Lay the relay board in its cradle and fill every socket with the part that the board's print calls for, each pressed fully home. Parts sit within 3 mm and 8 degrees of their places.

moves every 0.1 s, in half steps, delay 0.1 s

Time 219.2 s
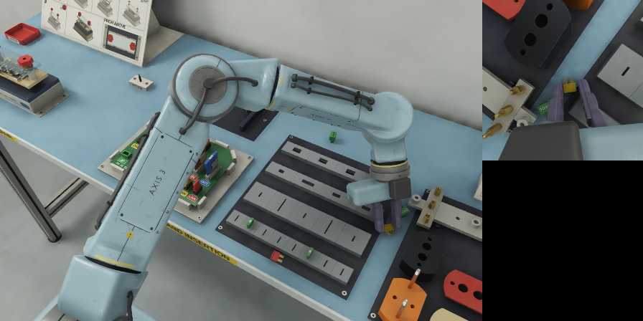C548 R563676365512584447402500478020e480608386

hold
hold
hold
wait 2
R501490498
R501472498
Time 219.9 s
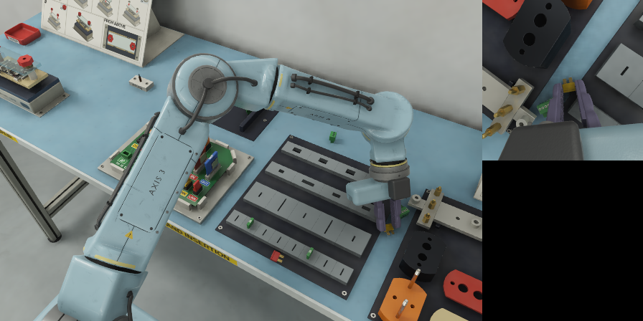C548 R563676365512584447402500478018e480608385

R497434500502500501500
R487402508505500504500
R462394519510498510500
R433406535517494517500
R398442552524490525500
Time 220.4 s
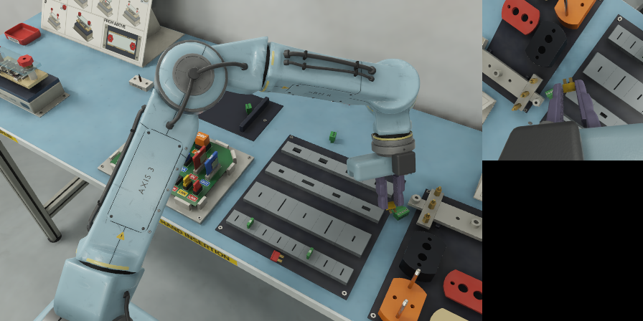C548 R557655368508587452403496476018e473593378

R374476562531488529500
R365496568534486532500
R362504568538486532500
R364506572538486532500e443450456
R361504577539484531500e446458459
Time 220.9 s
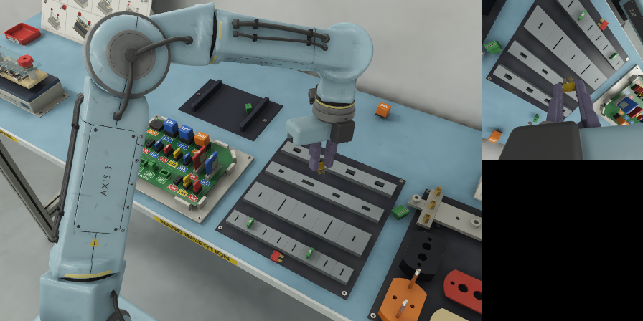C548 R524650384488597480410481461018e455576366

R358502577541484529500
R361498570540486526500
R362498568543486526500
R365498568544486524500
R359498566544486524500
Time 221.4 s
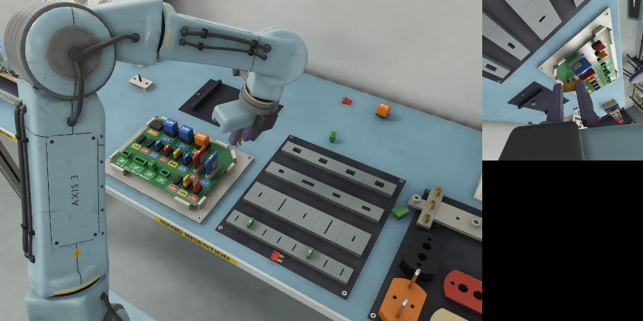C548 R483650405463591516423479439018e444566353

R356498564544486522500
R358504563545488520500
R370512561545488520500e474498496
R386530556540490516500e478510521
R407550547533494512500e482518542
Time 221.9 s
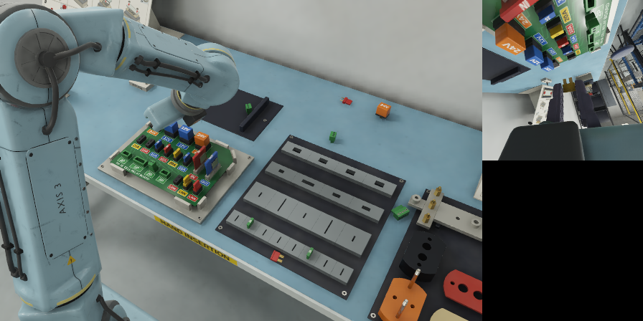C548 R450651420445573541433492426018e437564350

R441562531521496508500
R471564516511498505500
R488548506
R494528501
hold
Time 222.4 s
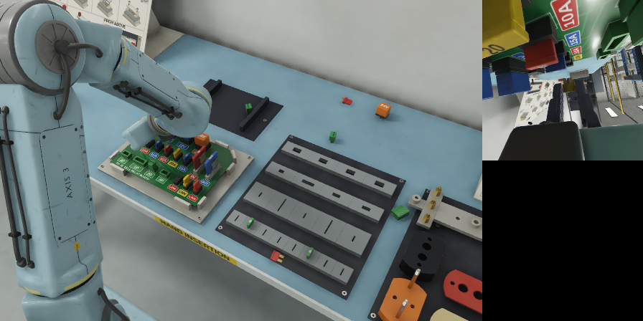C548 R439665426440563549436499424018e436570360

hold
hold
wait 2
R500502500
R500506500501500498500
R501510498500502497500
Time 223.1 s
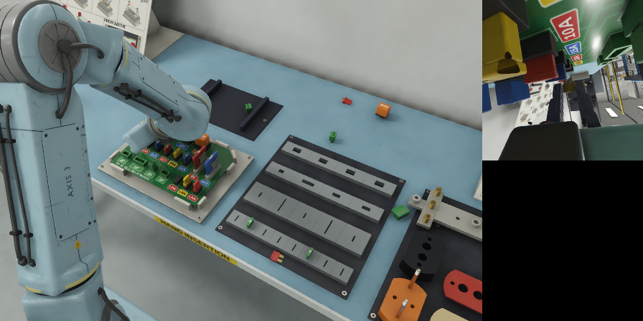C548 R439666426441564549435499424018e436570361

R501510498
R500508497
R500506500
R499506502
R499506502
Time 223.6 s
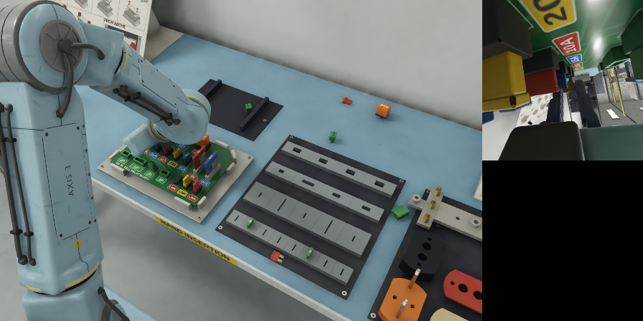C548 R439668426442564549435499424018e436571362

R500506500
R500508500
R502510501
R502512501
R502514501
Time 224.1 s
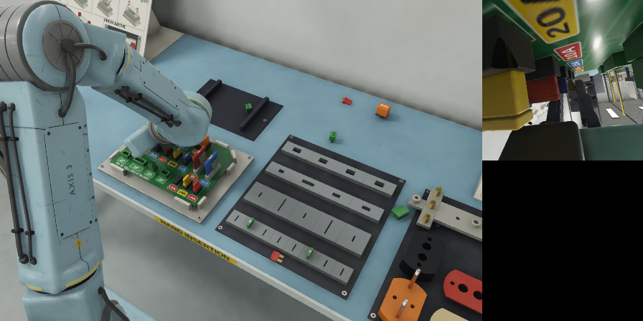C548 R439669426441564550435499424018e437571363

R502516501
R502514501
R500500500500500500500
hold
R500500500500500497500
